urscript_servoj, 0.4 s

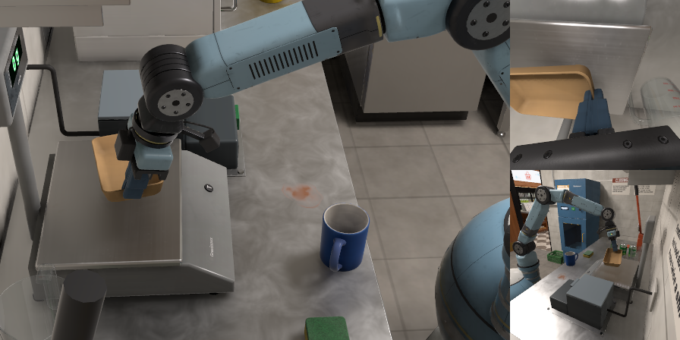R joints 34 31 -4 77 -7 55 -2, 776 -496 193, 15 -28 -95, 54 83 -16, 2. Camera 1386 250 1032, -59 -49 -64, -65 76 3
servoj([0.6004, 0.5405, -0.0638, 1.3518, -0.1191, 0.9570, -0.0379])
rq_move(251)

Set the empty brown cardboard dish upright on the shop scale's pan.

servoj([0.5605, 0.6053, -0.0903, 1.3898, -0.2304, 0.8177, 0.0138])
rq_move(254)
